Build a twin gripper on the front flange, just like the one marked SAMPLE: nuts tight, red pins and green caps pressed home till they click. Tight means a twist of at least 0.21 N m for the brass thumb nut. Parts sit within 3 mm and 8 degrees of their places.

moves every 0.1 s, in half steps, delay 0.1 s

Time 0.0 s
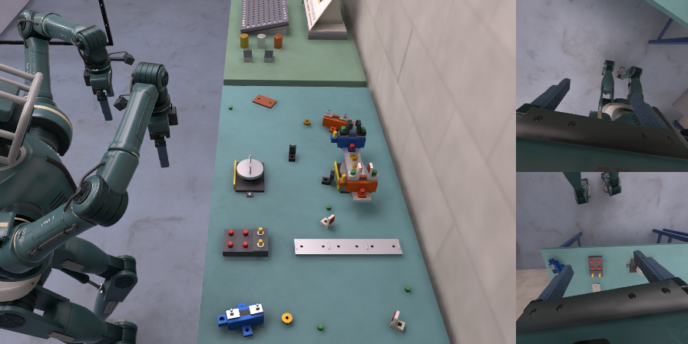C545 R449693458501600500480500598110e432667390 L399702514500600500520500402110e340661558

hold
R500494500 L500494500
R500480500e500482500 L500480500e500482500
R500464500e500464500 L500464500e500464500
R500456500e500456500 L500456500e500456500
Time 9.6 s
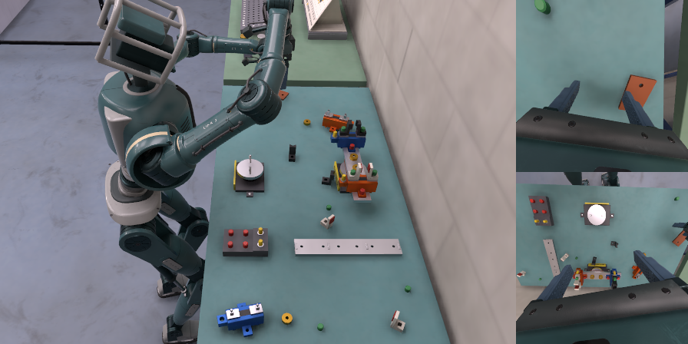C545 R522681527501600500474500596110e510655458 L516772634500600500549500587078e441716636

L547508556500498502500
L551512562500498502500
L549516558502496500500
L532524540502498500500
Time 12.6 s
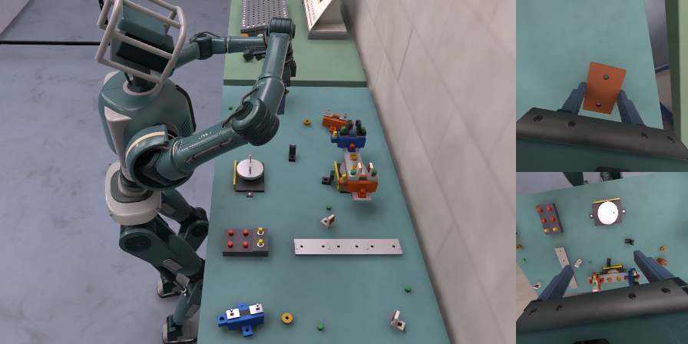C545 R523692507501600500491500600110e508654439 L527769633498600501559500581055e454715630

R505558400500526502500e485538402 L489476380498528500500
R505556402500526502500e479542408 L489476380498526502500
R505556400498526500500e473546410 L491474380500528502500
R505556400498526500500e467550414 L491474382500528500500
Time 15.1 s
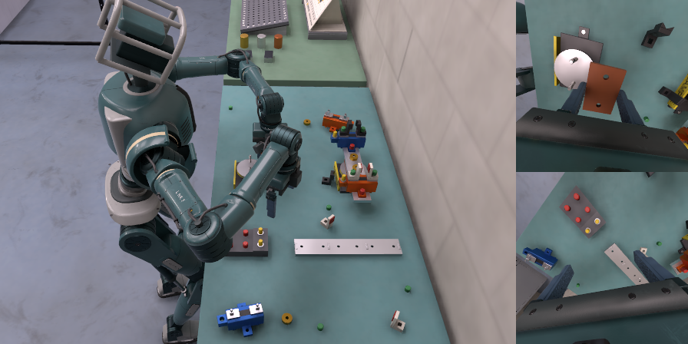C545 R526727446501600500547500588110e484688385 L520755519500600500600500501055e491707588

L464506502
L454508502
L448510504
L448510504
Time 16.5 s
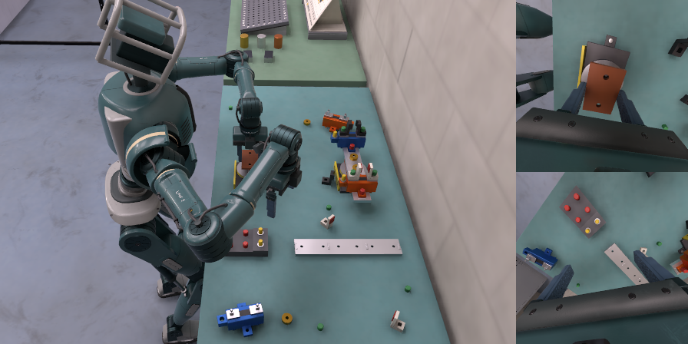C545 R526727446501600500547500588110e484688385 L504760519499600501600501501055e489711592

L500508500
L502508500
hold
L500500500
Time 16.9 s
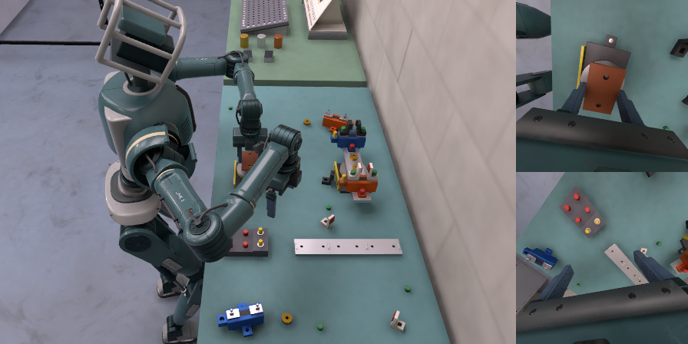C545 R526727446501600500547500588110e484688385 L504761519499600501600501501055e489711592

hold
hold
L500508500
L500518500
L500524500
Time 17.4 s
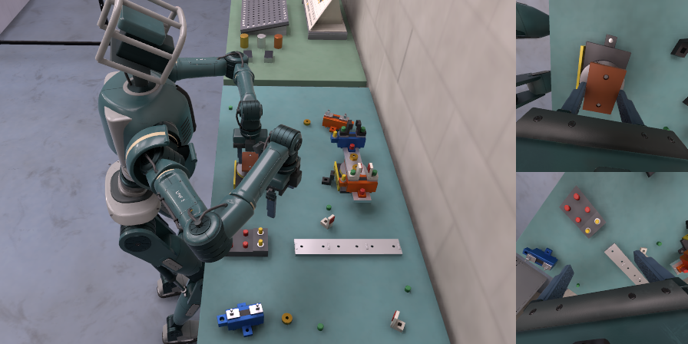C545 R526727446501600500547500588110e484688385 L504763519499600501600501501055e489712592

L500526500
L500524500
L500520500
L500512500
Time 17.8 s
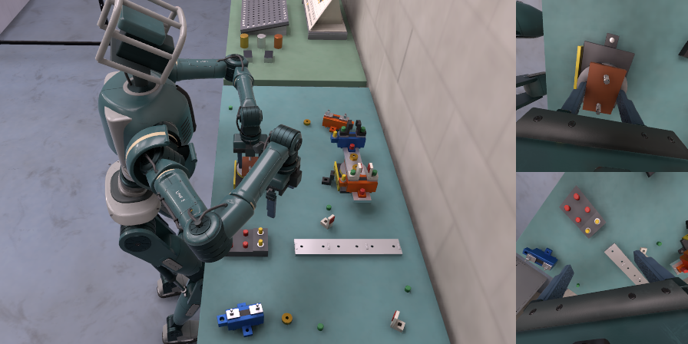C545 R526727446501600500547500588110e484688385 L504769519499600501600501501055e488715592

hold
hold
L500502500500500500515
L500502500500500500509
hold
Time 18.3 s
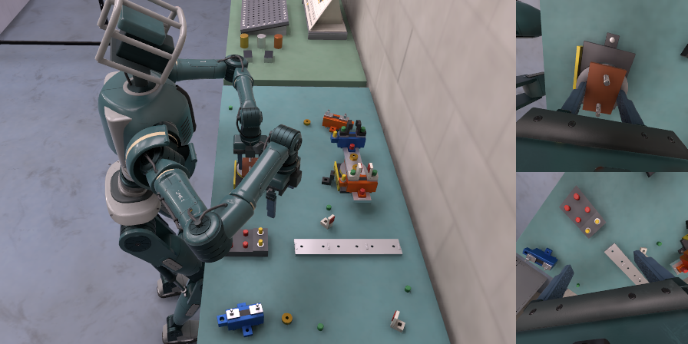C545 R526727446501600500547500588110e484688385 L504769519499600501600501501055e488715592

hold
hold
hold
R514510500500496500470 L500486500
R534522500500492500500 L500468504500498500500
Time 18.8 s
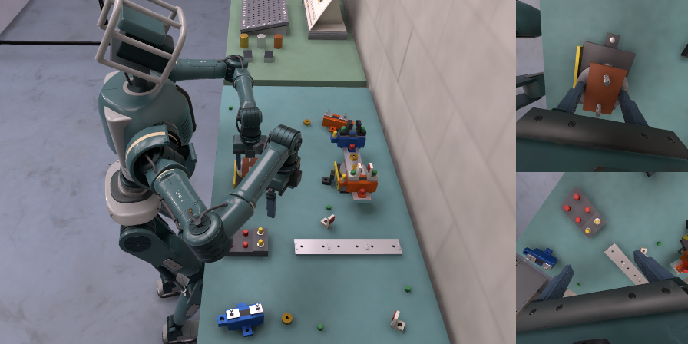C545 R527727446501600500546499589110e484688385 L504769519499600501600501501064e488715592

R560540499500484502500 L496448520500490500500
R584556499500478500500 L488434542500482500500
R598564501500474500500e548488534 L481440570500476500500
R604568501500472500500 L477452596500470500500
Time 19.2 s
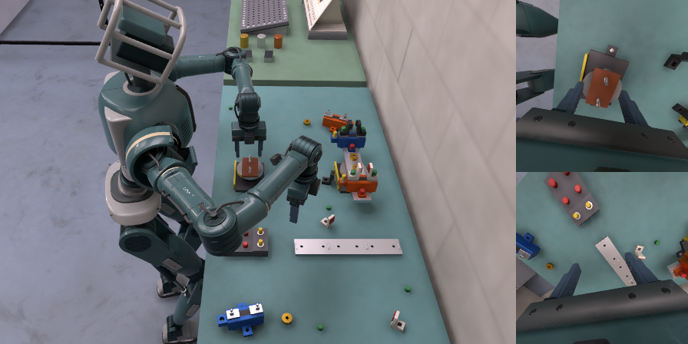C545 R542737446500600500534500594080e490688389 L502756526500600500599500511064e487710597

R606566501500472498500 L473464606500468500500
R606568499500472498500 L473464608500466500500
R604568499500474498500 L473464606500466502500
R600570499500474498500 L473466608500468502500
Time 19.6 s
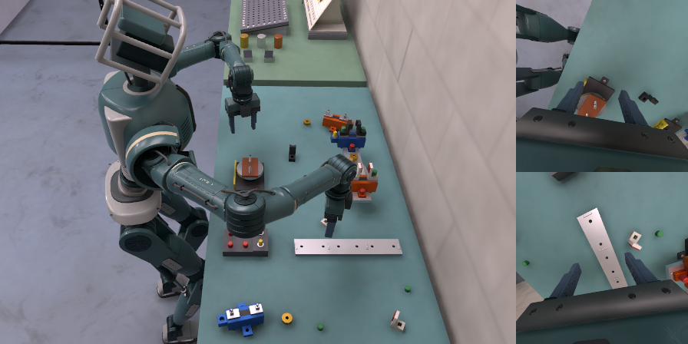C545 R565752446499600500513500599080e504687400 L496748549501600500593500535064e473706617

R578574501500476498500 L473464610500466502500
R548576500500482498500e530528542 L473464608502466502500
R524564498 L473464608502466500500
R508544500 L473464606500468500500
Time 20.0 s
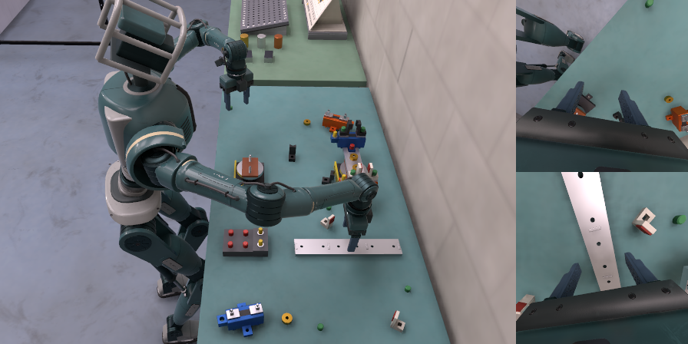C545 R580768446499600500498500600080e514694413 L490740573500600500581500558064e452702633

R502522502 L473464606500468500500
R500506500500500498500 L475464606502468500500
L475466602502468500500
L477468592500472500500
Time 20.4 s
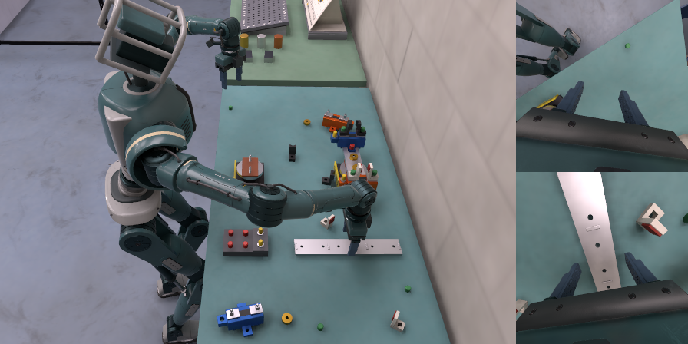C545 R580772446500600500498500600080e515697415 L484732597500600500564500577064e429700640

L485478566500480502500
L492488538500488502500
L496494518502494500500
hold
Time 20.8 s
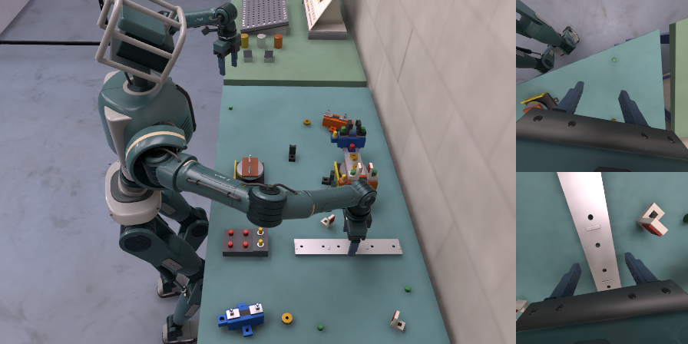C545 R580772446500600500498500600080e515696414 L481727610500600499553501585064e418699641

hold
hold
hold
R500510498
R500518498
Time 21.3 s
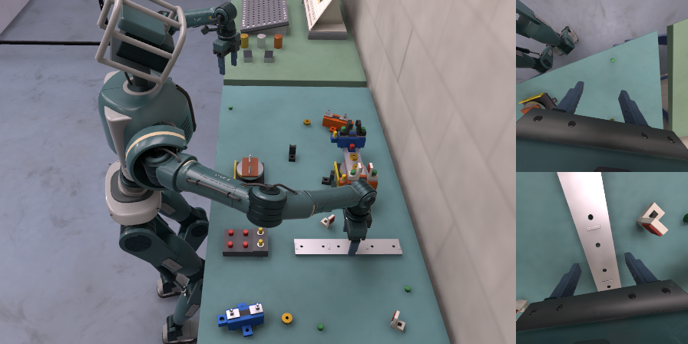C545 R580772446500600500498500600080e515696414 L480727610500600500553500585064e418699641

R500524498
R500524500
R500522500
R502516500
